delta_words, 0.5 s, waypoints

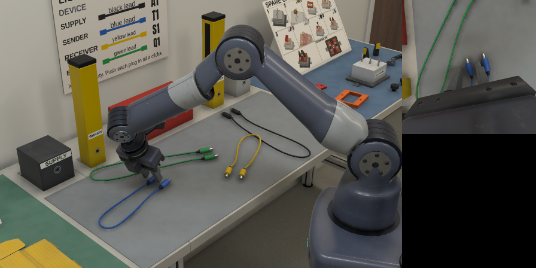R -136 837 1274, 24 89 39, 85 0 -53, 31. Base. Camera 1660, 0 49 87, 100 1 0

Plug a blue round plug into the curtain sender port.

R down 8 near 3 B500500500
